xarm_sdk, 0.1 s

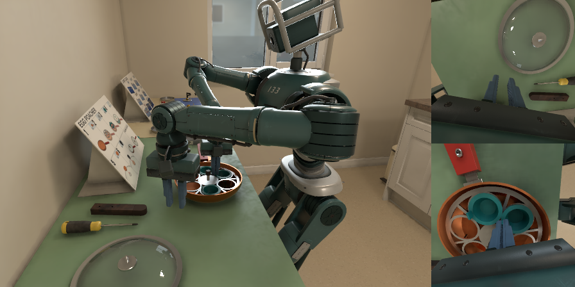R 303 14 50, 4 2 -100, -100 -1 -4, 2. L 441 329 148, 0 0 -100, 93 -36 0, 21. Base. Camera 420 859 514, -13 -91 -38, -99 14 0
right.set_servo_cartesian([303.1, 14.4, 49.6, -178.0, 1.2, -89.4])
right.set_gripper_position(17)
left.set_servo_cartesian([441.1, 328.8, 147.8, 179.9, -0.1, 69.1])
left.set_gripper_position(160)
base.move(0.0, 0.0, 0.0)

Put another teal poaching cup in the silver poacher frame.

right.set_servo_cartesian([303.2, 14.6, 46.4, -177.5, 1.4, -89.4])
right.set_gripper_position(0)
left.set_servo_cartesian([441.4, 328.9, 147.4, 180.0, 0.0, 69.1])
base.move(-0.2, 0.0, 0.0)
